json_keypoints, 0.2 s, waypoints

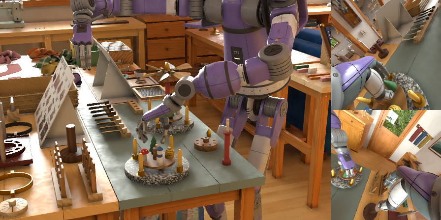R 594 -248 339, 0 0 -100, 71 70 1, 48, tips 15 16 125, 23 79 125, 6 79 125, -10 40 66. L 521 -13 98, 6 -3 -100, -49 87 -5, 45, tips 15 -17 124, 24 -77 126, 6 -77 125, -10 -40 63. Base. Camera 1581 1000 701, -70 -63 -32, -67 75 -2
{"right": {"points": [594.0, -248.6, 459.4, 570.3, -272.0, 339.3, 618.6, -224.2, 339.6], "thumb": [14.9, 15.7, 124.6], "index": [23.3, 78.6, 125.4], "middle": [6.5, 78.8, 125.0], "ring": [-10.0, 39.9, 65.8]}, "left": {"points": [513.4, -9.7, 218.0, 504.7, 15.5, 96.5, 536.6, -41.3, 100.0], "thumb": [15.0, -16.7, 124.3], "index": [24.0, -77.4, 125.7], "middle": [5.8, -76.7, 125.4], "ring": [-9.9, -40.5, 63.4]}, "base": [0.0, 0.0, 0.000]}

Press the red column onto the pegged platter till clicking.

{"right": {"points": [577.1, -207.4, 477.4, 552.9, -231.2, 357.3, 602.0, -182.7, 357.6], "thumb": [15.0, 14.9, 124.6], "index": [23.3, 79.0, 125.4], "middle": [6.5, 79.2, 124.9], "ring": [-10.1, 40.3, 65.1]}, "left": {"points": [513.9, -8.8, 240.0, 504.8, 16.8, 118.5, 537.2, -40.8, 122.0], "thumb": [15.1, -16.6, 124.3], "index": [23.3, -77.3, 125.8], "middle": [6.6, -77.1, 125.4], "ring": [-9.9, -40.4, 65.4]}}
